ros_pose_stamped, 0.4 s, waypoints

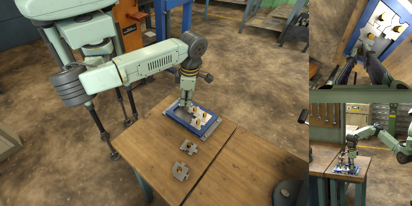R 614 177 47, 0 0 -100, 63 -78 0, 12. Base. Camera 924 -182 523, -58 38 -72, 60 80 -7
pose: {position: {x: 0.6136, y: 0.1775, z: 0.0474}, orientation: {x: 0.943, y: 0.333, z: -0.002, w: 0.001}}
gripper: {position: 0.0125}
base: {forward: 0.0000, left: 0.0000, turn_left: 0.000}

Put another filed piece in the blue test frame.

pose: {position: {x: 0.6146, y: 0.1765, z: 0.0425}, orientation: {x: 0.943, y: 0.333, z: -0.002, w: 0.001}}
gripper: {position: 0.0071}
base: {forward: 0.0001, left: 0.0000, turn_left: 0.000}
